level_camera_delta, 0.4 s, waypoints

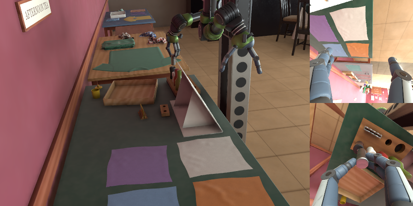R 82 541 1881, 0 100 1, 65 1 -76, 20, tips 0 -19 145, 12 18 147, -12 19 146. L 319 400 1121, -14 89 -44, 99 9 -12, 126, tips 0 75 145, 12 -74 147, -12 -74 147. Base. Camera 743, -3 42 90, 100 7 0

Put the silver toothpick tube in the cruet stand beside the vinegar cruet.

R540500460499466500485t500515495i500486495m500488496 L500500500500500500500 B501500500
